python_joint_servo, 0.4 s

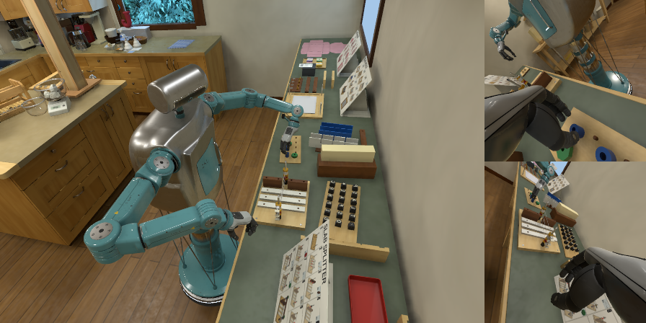R joints 63 95 -60 132 96 -50 -9, 358 -310 1074, 0 0 -100, 71 70 0, 33, tips 15 23 124, 22 70 125, 4 71 125. L joints 61 61 -68 68 114 -87 -108, 420 400 919, 0 0 -100, 31 95 0, 31, tips 15 -24 124, 21 -70 125, 4 -70 125. Torso joints 371. Base. Camera 581 -870 1893, -25 73 -63, 96 25 -9
right.servo_j([1.091, 1.651, -1.039, 2.304, 1.674, -0.877, -0.150])
right.gripper.move(0.033)
right.move_thumb(0.015, 0.023, 0.124)
right.move_index(0.022, 0.070, 0.125)
right.move_middle(0.004, 0.071, 0.125)
left.servo_j([1.064, 1.065, -1.195, 1.187, 1.997, -1.513, -1.888])
left.gripper.move(0.031)
left.move_thumb(0.015, -0.024, 0.124)
left.move_index(0.021, -0.070, 0.125)
left.move_middle(0.004, -0.070, 0.125)
torso.move(0.371)
base.move(0.000, 0.000, 0.000)

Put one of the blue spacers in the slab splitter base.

right.move_index(0.022, 0.070, 0.126)
left.servo_j([1.050, 1.042, -1.196, 1.151, 1.990, -1.503, -1.911])
left.move_index(0.021, -0.069, 0.125)
